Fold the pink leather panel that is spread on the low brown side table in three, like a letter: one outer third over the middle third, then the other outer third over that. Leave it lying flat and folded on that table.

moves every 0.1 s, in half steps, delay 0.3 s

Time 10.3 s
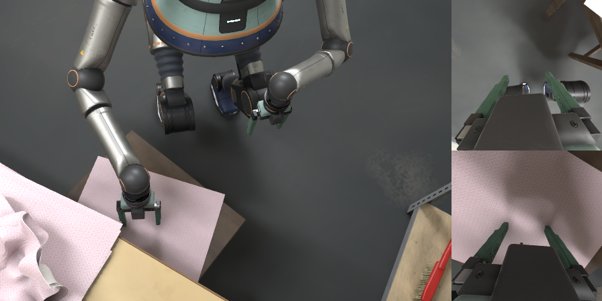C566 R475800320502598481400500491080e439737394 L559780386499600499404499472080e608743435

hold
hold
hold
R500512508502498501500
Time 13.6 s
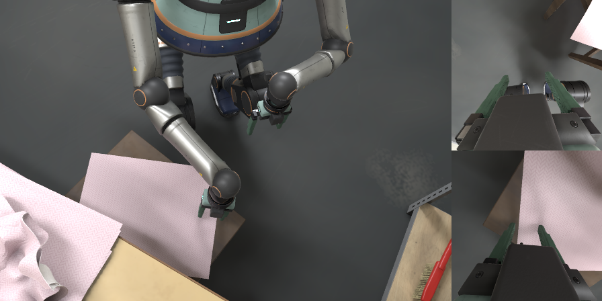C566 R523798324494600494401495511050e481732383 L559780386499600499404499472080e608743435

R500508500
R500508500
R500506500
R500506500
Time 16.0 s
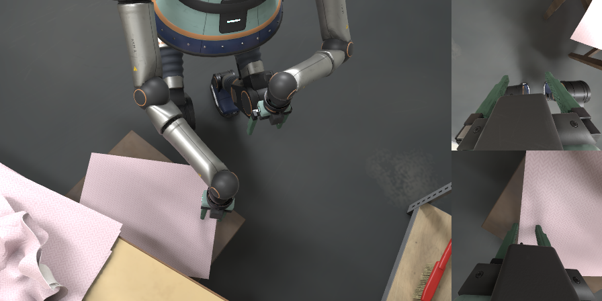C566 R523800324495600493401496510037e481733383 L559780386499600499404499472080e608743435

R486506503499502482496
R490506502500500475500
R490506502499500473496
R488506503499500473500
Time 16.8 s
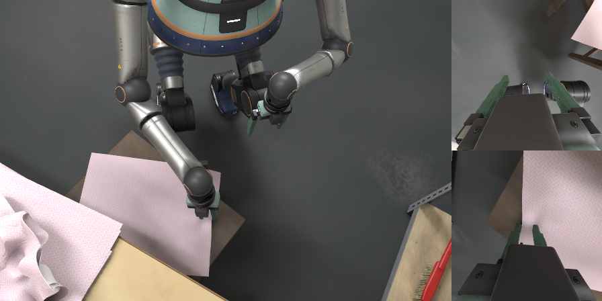C566 R521799324521597491403522510023e469739388 L559780386499600499404499472080e608743435

R486508503498500476490
R486508503498500484491
R484512504501500496492
R484512504502500501492
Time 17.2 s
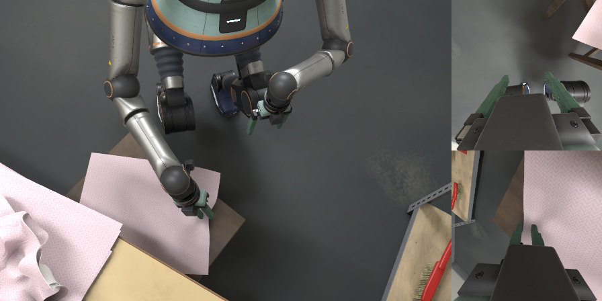C566 R520798324540591489409541510017e461743393 L559780386499600499404499472080e608743435

R487510505503500503493
R487512505503500503494
R489508505500500502495
R487504505
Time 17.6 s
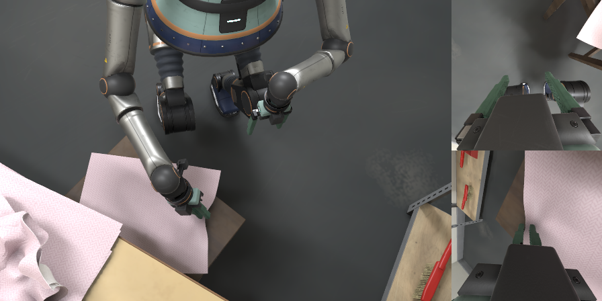C566 R519796324545588488412547509011e458744395 L559780386499600499404499472080e608743435

R485502506
R485498506
R485494506
hold
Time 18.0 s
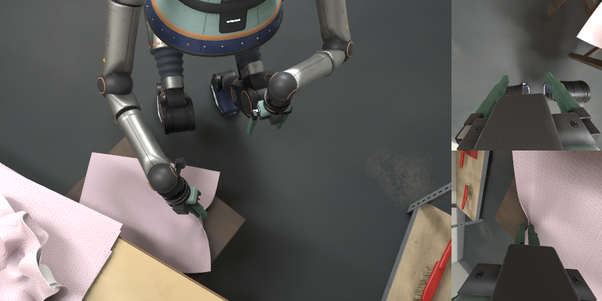C566 R517795324545588487412546509006e457744395 L559780386499600499404499472080e608743435

hold
hold
hold
hold
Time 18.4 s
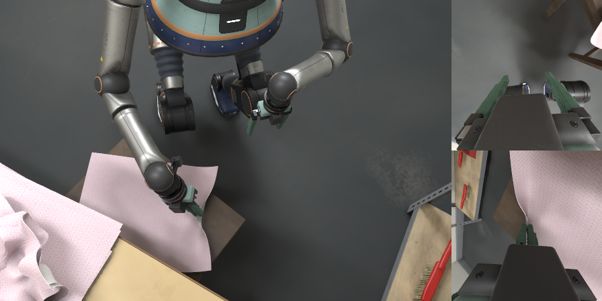C566 R515794325544589488412546510002e455744396 L559780386499600499404499472080e608743435

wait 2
R490470501
R482442501
R475434500500500498500
R472436503
R460438504501500498500
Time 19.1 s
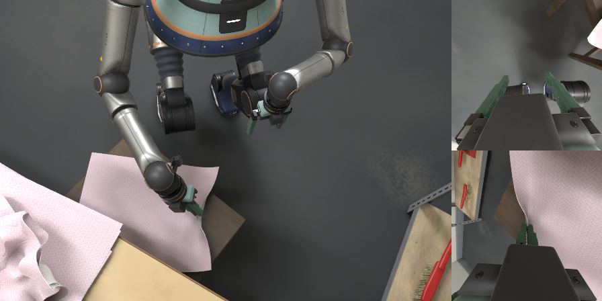C566 R514792325544589488411546510002e454744396 L559780386499600499404499472080e608743435

R452444504
R441454505501500498500
R433462505
R429480506500500498500
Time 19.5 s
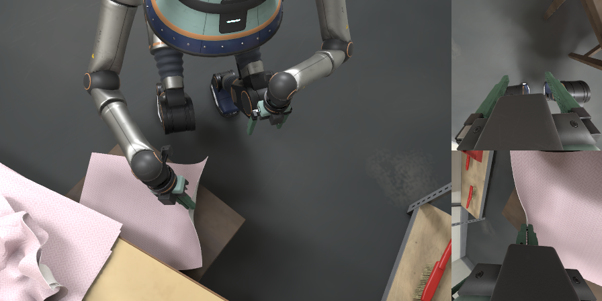C566 R507778326545588488412547510002e448742395 L559780386499600499404499472080e608743435

R427498506499500496500
R427516506501500496500
R433528505
R445538504
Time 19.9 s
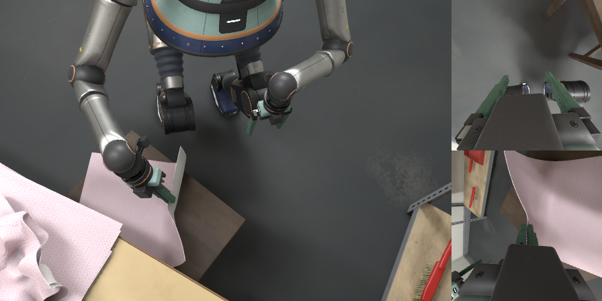C566 R493770327546588488413548510002e438739397 L559780386499600499404499472080e608743435

R455546503500500500500
R466552503
R472554503
R478552504
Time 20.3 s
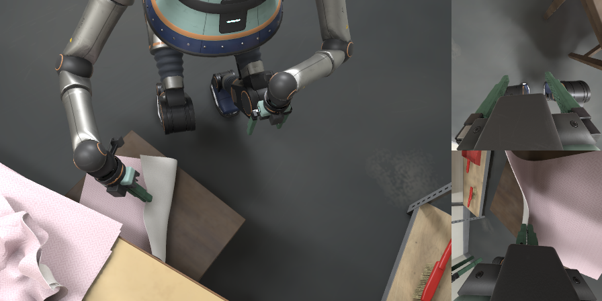C566 R479775329548587488414550510002e431739403 L559780386499600499404499472080e608743435

R484548502
R490542501
R496536501
R498520500
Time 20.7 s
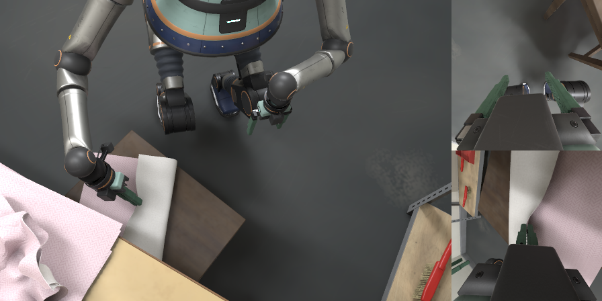C566 R473786329549587488414550510002e430740406 L559780386499600499404499472080e608743435

hold
R500500500
hold
hold
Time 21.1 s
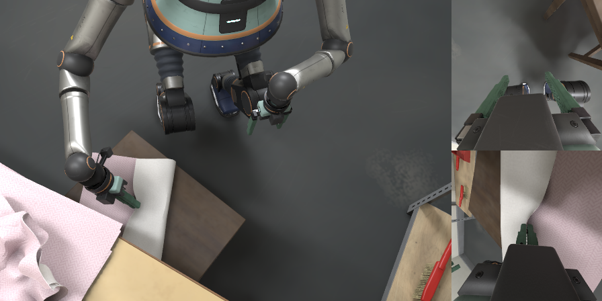C566 R471794329549587488414550510002e431741407 L559780386499600499404499472080e608743435

R494504501500500500514
R488506501500500500530
R485508500
R488508501
R492504502
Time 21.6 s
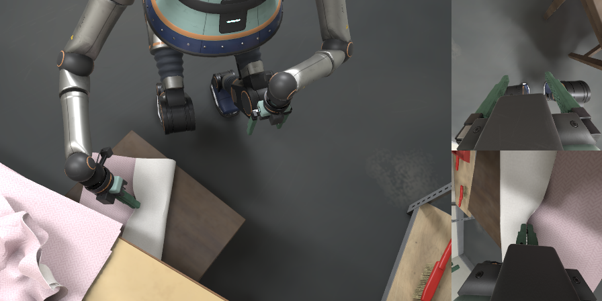C566 R471794329548587488414550510002e431741408 L559780386499600499404499472080e608743435

R492498502
R480478503
R464460505500500502536
R454458508500500506500
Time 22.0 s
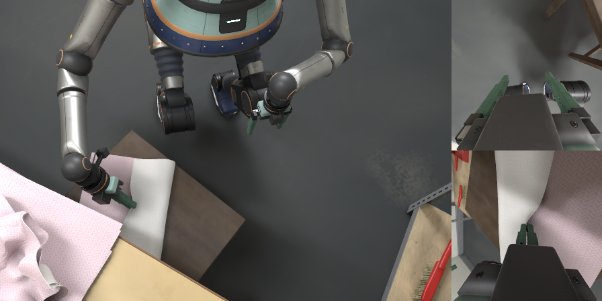C566 R469795330548587488414550510005e430741408 L559780386499600499404499472080e608743435

R449468509499500513500
R446482508497500521500
R444496506495500530500
R441504505496500534500
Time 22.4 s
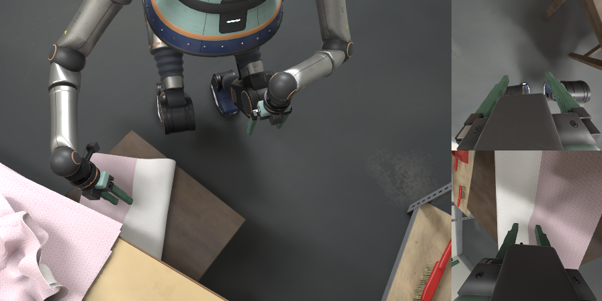C566 R462789331546588487413548510041e425738409 L559780386499600499404499472080e608743435

R439506505496500534500
R439510505496500534500
R445516504495502530500
R452530500497502521500
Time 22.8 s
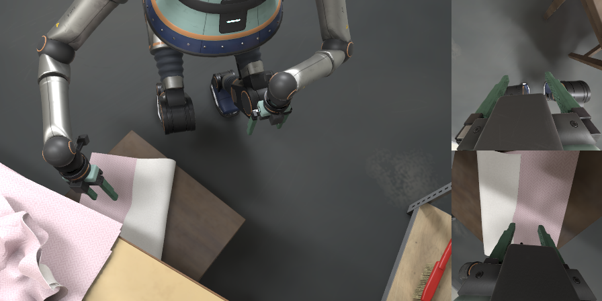C566 R450787332528595485405529509050e419734412 L559780386499600499404499472080e608743435

R460538498500500515500
R477528498
R491510498499500502500
hold
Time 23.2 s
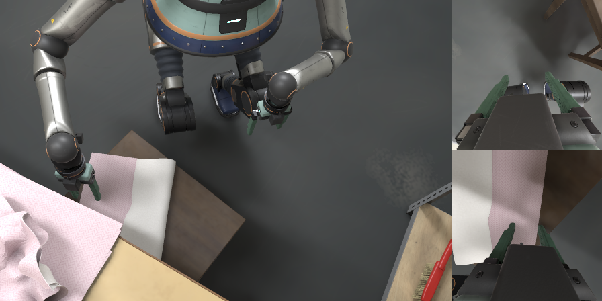C566 R438791333507598482401508510050e416732413 L559780386499600499404499472080e608743435

hold
R502502500
R504506501
R504510501
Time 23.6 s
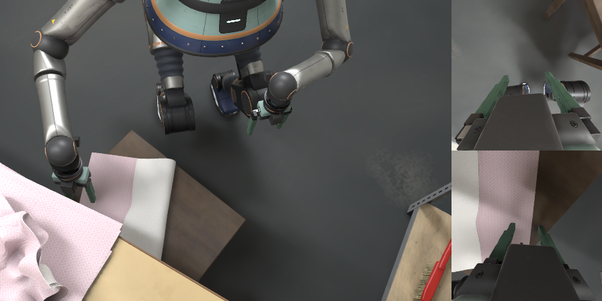C566 R434794333504598482401505509050e416732413 L559780386499600499404499472080e608743435

R504510501
R506510500
R506510499
R504510499
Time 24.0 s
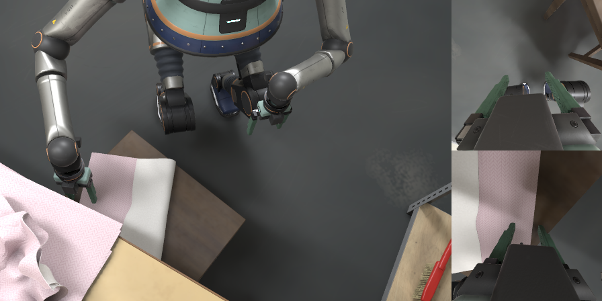C566 R435796333504598482401505509050e417733413 L559780386499600499404499472080e608743435

R500508500
R500508500
R500508500
R500506500
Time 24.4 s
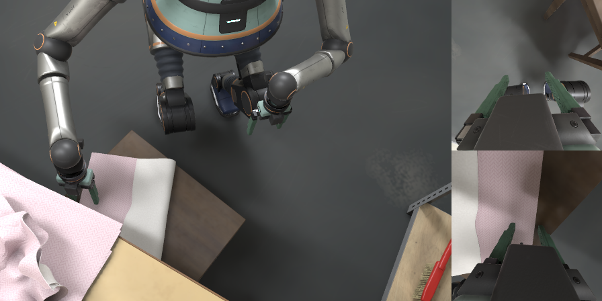C566 R436798333504598482401505509050e418734413 L559780386499600499404499472080e608743435

R500506500
R500508500
R500508500
R500500500
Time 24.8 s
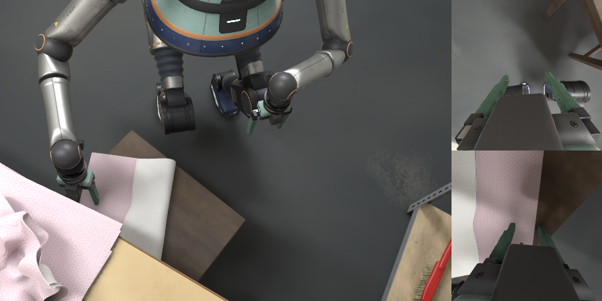C566 R436799333504598482401505509050e418734413 L559780386499600499404499472080e608743435

hold
hold
hold
hold
hold
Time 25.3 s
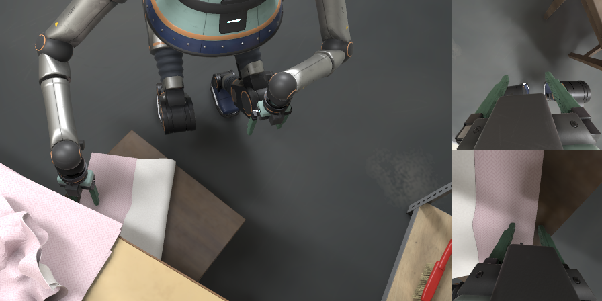C566 R436800333503598482401505509050e419734413 L559780386499600499404499472080e608743435

R500506500
R500510500
R500512500
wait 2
R506512500
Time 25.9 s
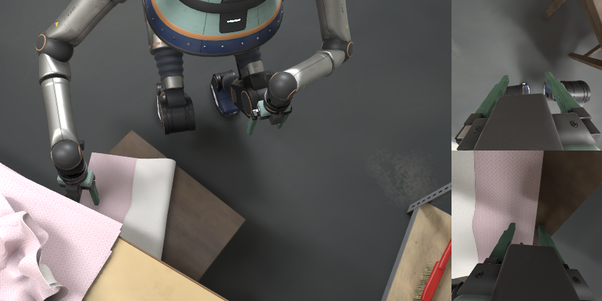C566 R436800333503598482401505510049e419734413 L559780386499600499404499472080e608743435

R513512501500498498486
R513510501
hold
R508510500501500496500
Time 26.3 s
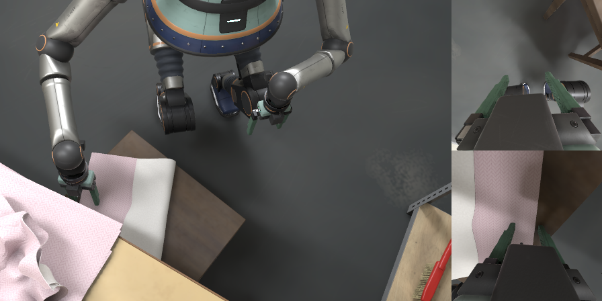C566 R436800333502598482401504510050e419734413 L559780386499600499404499472080e608743435

R506510500501500498494
R509508502500500508500
R509506502501500520495
R507506502503500526500
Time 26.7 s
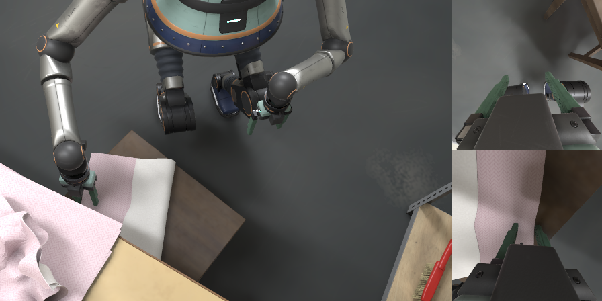C566 R437800333502598482401504510034e419735413 L559780386499600499404499472080e608743435

R506506500503498528493
R506506500503498528500
R509506502503500528492
R511506501503500528500
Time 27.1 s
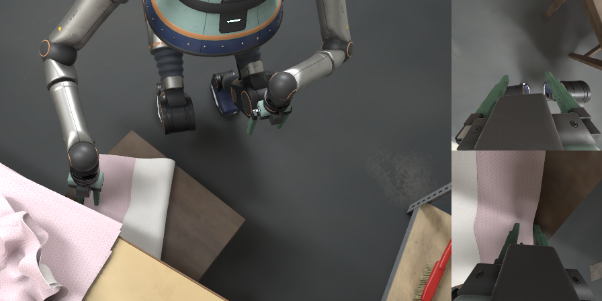C566 R438799332488598483401490510028e421735410 L559780386499600499404499472080e608743435

R511506501503500528493
R511506501503500528500
R511504503505500526491
R513504503502500516491
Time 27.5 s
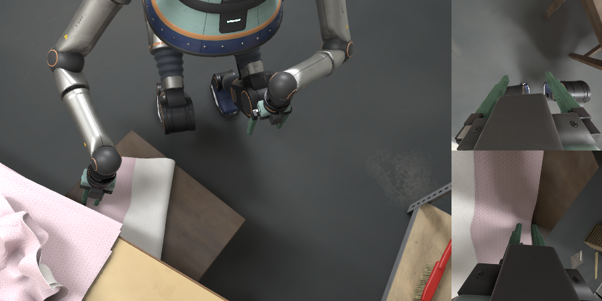C566 R439798332468594485405469509018e426737406 L559780386499600499404499472080e608743435

R511506501501500506494
R508500498
R506496499500500500495
R506494500
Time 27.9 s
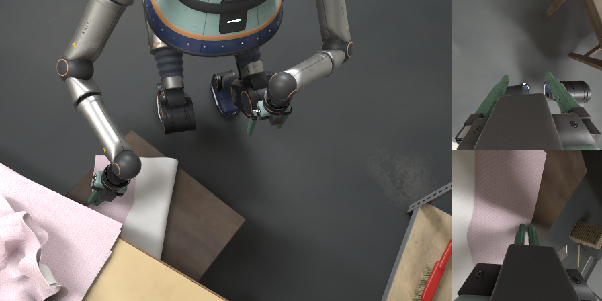C566 R441798333454588487411455509003e432739402 L559780386499600499404499472080e608743435

R504494499
R502496500
hold
R500500500500500500540 L500500500
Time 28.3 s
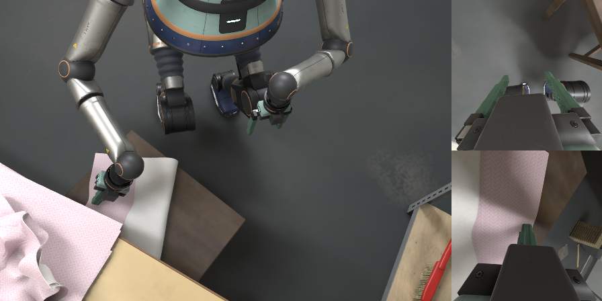C566 R443798332454588487411455508000e433739401 L559780386499600499404499472080e608743435

R493500496499500490540
R484498487498500476540
R480496485497500466539
R479494483497500464500
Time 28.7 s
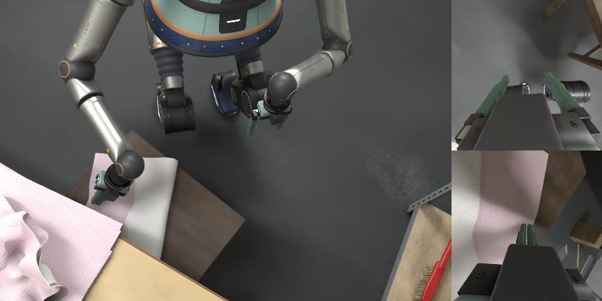C566 R443797332455588487411456508007e433739401 L559780386499600499404499472080e608743435

R479492483497500464500
R480492485497500464500
R480492485497500464500
R479492483497500466500
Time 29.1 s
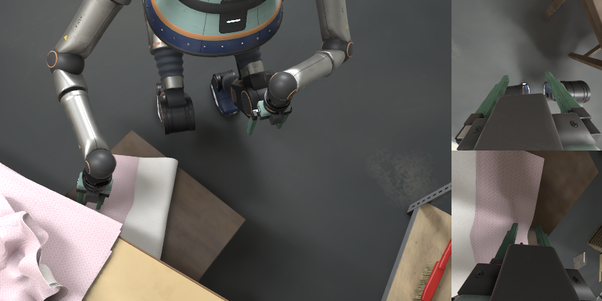C566 R438796329478596485403479509043e426736404 L559780386499600499404499472080e608743435

R486492487498500476500
R495496495
R500500500500500498500
hold
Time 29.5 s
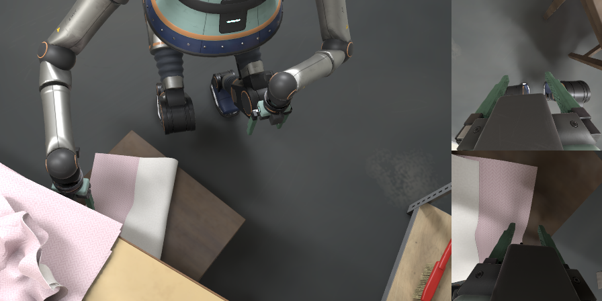C566 R434794325503598482401505509050e421733406 L559780386499600499404499472080e608743435

hold
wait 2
R504504501
R509506502
R511506501
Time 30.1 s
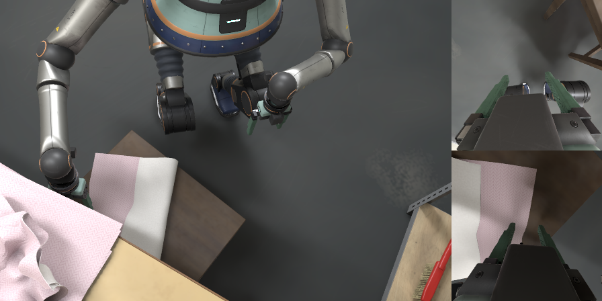C566 R434794325505598482401507509050e421733407 L559780386499600499404499472080e608743435

R509506502
R509506502
R511506501
R511506501
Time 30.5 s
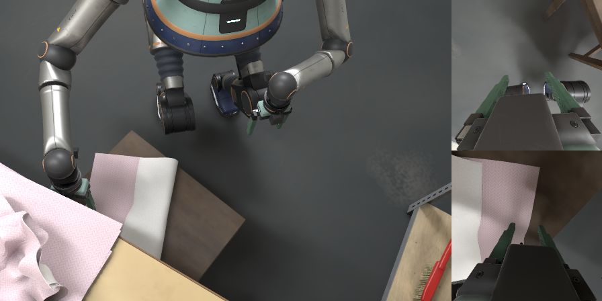C566 R436795325505598482401507509050e421733407 L559780386499600499404499472080e608743435

R509506502
R509506502
R511506501
R509506502
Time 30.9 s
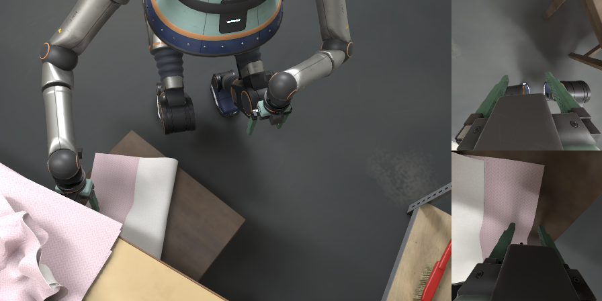C566 R438796326505598482401507509050e422734407 L559780386499600499404499472080e608743435

R504506501
R502506500
R500506500
R500508500
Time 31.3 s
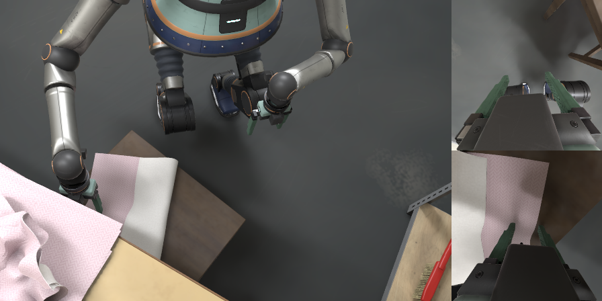C566 R439798326505598482401507509050e423735407 L559780386499600499404499472080e608743435

R500508500
R500506500
R500506500
R500508500
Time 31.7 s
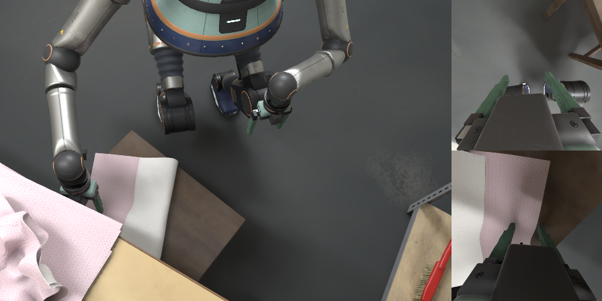C566 R440799326505598482401507509050e424736407 L559780386499600499404499472080e608743435

R500500500
hold
hold
hold
hold
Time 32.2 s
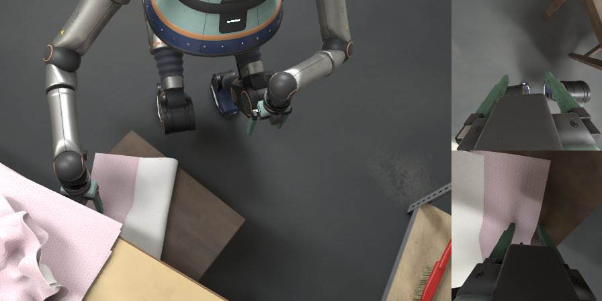C566 R440800326505598482401507509050e424736407 L559780386499600499404499472080e608743435

hold
R500506500
R500512500
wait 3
R506512500
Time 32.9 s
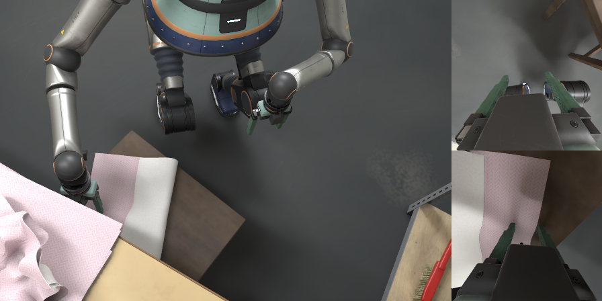C566 R440800326505598482401507509050e424736407 L559780386499600499404499472080e608743435

R510512499500500498489
hold
hold
R516510500
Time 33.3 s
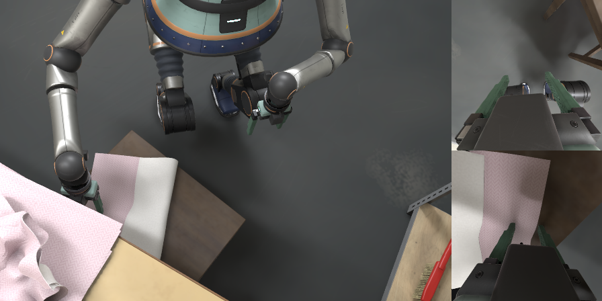C566 R440800326504598482401506510050e424736407 L559780386499600499404499472080e608743435

R516510500501498496495
R516508500501498506500
R516506500502500516494
R511504501502500524500
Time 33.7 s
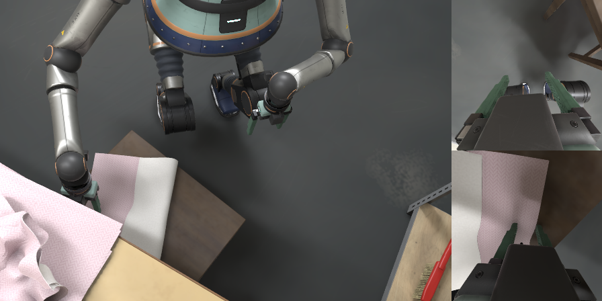C566 R439800326502598482401504510041e424736407 L559780386499600499404499472080e608743435

R507502502503500526500
R509504502505500528500
R509504502505500528494
R509504502503500528500
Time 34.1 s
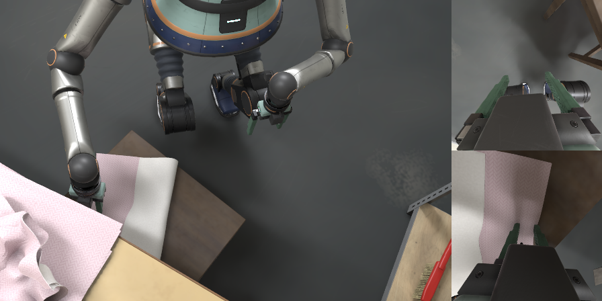C566 R441799326492598483401493510030e427736404 L559780386499600499404499472080e608743435

R506502500504500530495
R509502502504500530500
R506502500503500526481
R508502500502500516500
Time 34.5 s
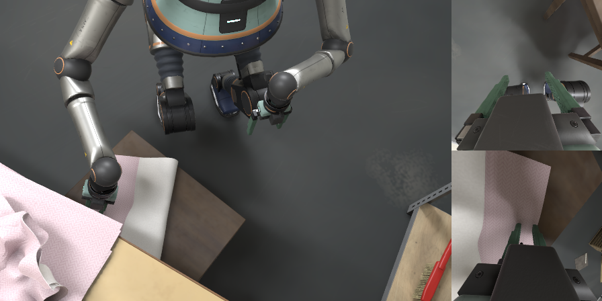C566 R443798325472595486404473509024e432737400 L559780386499600499404499472080e608743435

R506498500
R506496499
R508496498
R508494498
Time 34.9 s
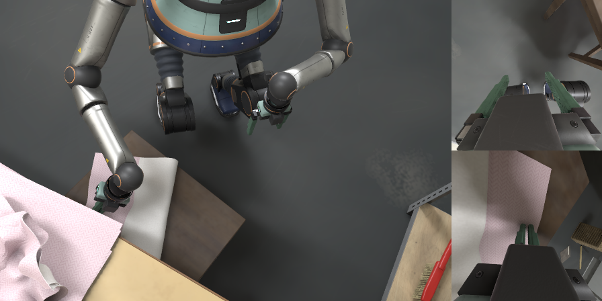C566 R444799326456589488410457509001e438738396 L559780386499600499404499472080e608743435

R506492499
R506492500
R508490500
R510486499
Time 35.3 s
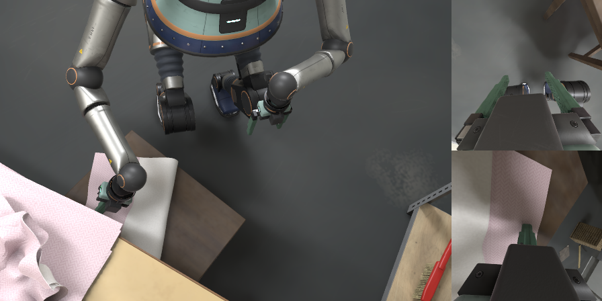C566 R446797325456589488410456509000e439738395 L559780386499600499404499472080e608743435

R510484499
R508490498
hold
R500500500
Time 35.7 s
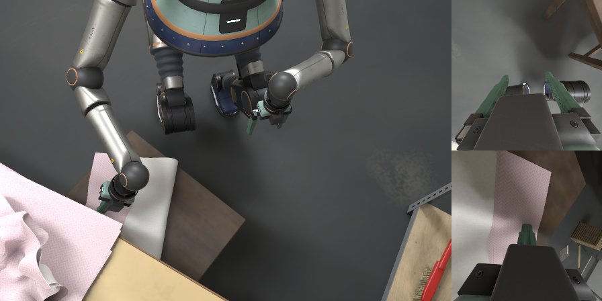C566 R447795325456589488410456509000e439738395 L559780386499600499404499472080e608743435

hold
R497500503500500498540
R488502518498500486540
R479504532497500474540
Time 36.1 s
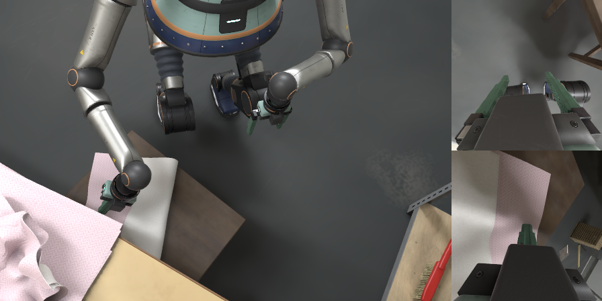C566 R448794325456589488410457509000e440738394 L559780386499600499404499472080e608743435

R475504539498502468540
R475502541497502466532
R477500539497502464500
R475500539497502464500
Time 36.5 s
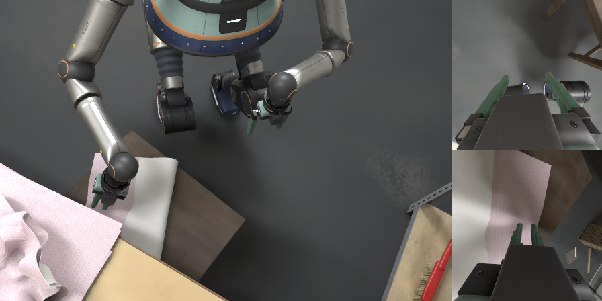C566 R445794330467594486406469509023e433738399 L559780386499600499404499472080e608743435

R475500541495502466500
R478500536496500470500
R487500520499500480500
hold
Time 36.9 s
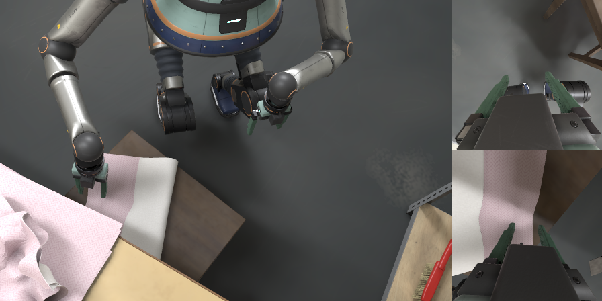C566 R440794338493598484401495511050e420736413 L559780386499600499404499472080e608743435

R500500502
hold
R500502500
R502506500
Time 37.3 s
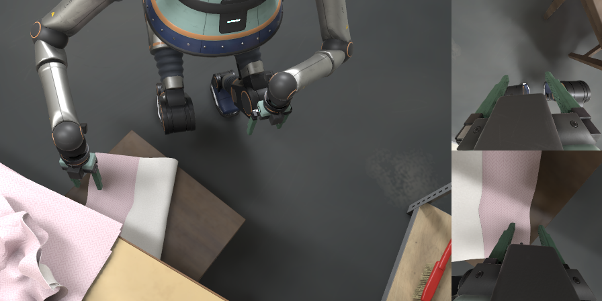C566 R438794342505598482401507511050e415733421 L559780386499600499404499472080e608743435

R504508501
R504510501
R504512501
R504512501
R504510499
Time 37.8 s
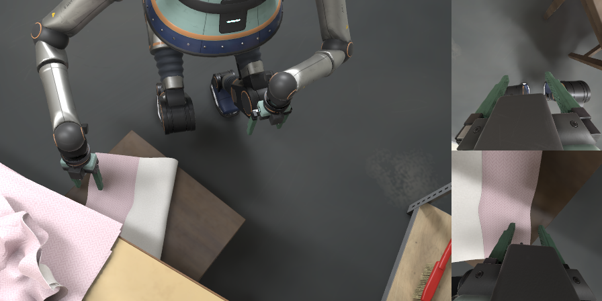C566 R439795342505598482401507511050e415734421 L559780386499600499404499472080e608743435

R504508499
R502508500
R500508500
R500506500
